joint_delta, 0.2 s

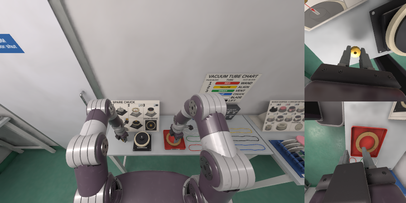R joints -5 16 38 106 0 21 -100, 380 -158 1011, 0 0 -100, 96 26 0, 42. L joints 8 36 39 90 1 14 139, 416 237 912, 0 0 -100, -53 -85 0, 29. Torso joints 832. Base. Camera 25 1 1713, 73 1 -69, 1 -100 0

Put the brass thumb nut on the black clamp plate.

L500501498498500503500490 B500500500
